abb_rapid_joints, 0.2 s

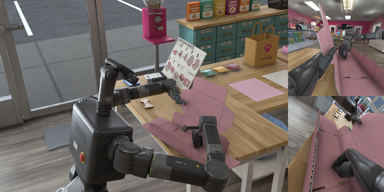R joints 89 39 -73 103 86 -62 -11, 526 -56 778, 1 1 -100, 34 94 2, 0, tips 12 47 122, 21 48 125, 4 51 125, -12 51 121, -28 53 109. L joints 86 38 -66 53 142 -88 -43, 573 172 831, -52 -55 -65, -44 83 -34, 30, tips 55 -104 74, 27 -144 96, 4 -154 102, -17 -142 101, -40 -123 85. Torso joints 130. Base. Camera -290 -1135 1738, 40 80 -45, 88 -47 -5
T_ROB_R: MoveAbsJ [88.8,39.0,-72.9,102.6,86.0,-61.9,-10.7], vmax, fine, tool0;
T_ROB_R: g_MoveTo 0.0;
T_ROB_R: Set_thumb [12.4,47.5,121.9];
T_ROB_R: Set_index [20.8,48.2,124.6];
T_ROB_R: Set_middle [4.3,51.0,124.6];
T_ROB_R: Set_ring [-12.2,50.7,121.4];
T_ROB_R: Set_little [-27.9,52.7,108.8];
T_ROB_L: MoveAbsJ [85.9,38.0,-65.6,53.4,142.3,-87.7,-42.8], vmax, fine, tool0;
T_ROB_L: g_MoveTo 29.6;
T_ROB_L: Set_thumb [54.5,-104.0,74.0];
T_ROB_L: Set_index [27.4,-143.7,95.7];
T_ROB_L: Set_middle [4.5,-153.6,102.1];
T_ROB_L: Set_ring [-17.4,-141.9,101.4];
T_ROB_L: Set_little [-39.9,-122.7,84.7];
Set_torso [129.9];
Set_base [0.0,0.0,0.0];

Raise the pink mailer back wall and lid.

T_ROB_R: MoveAbsJ [88.1,39.0,-73.6,102.6,85.2,-61.7,-10.8], vmax, fine, tool0;
T_ROB_R: Set_thumb [19.1,73.5,107.3];
T_ROB_R: Set_index [19.0,31.9,116.7];
T_ROB_R: Set_middle [5.1,43.1,121.0];
T_ROB_R: Set_ring [-12.2,51.3,121.1];
T_ROB_R: Set_little [-27.8,52.6,108.8];
T_ROB_L: MoveAbsJ [85.0,38.2,-65.1,53.0,141.7,-88.0,-45.7], vmax, fine, tool0;
T_ROB_L: g_MoveTo 29.7;
T_ROB_L: Set_thumb [52.9,-104.7,74.0];
T_ROB_L: Set_index [28.4,-144.7,91.7];
T_ROB_L: Set_middle [4.3,-153.1,101.7];
T_ROB_L: Set_ring [-18.1,-145.0,97.3];
Set_base [-0.2,-0.1,0.0];
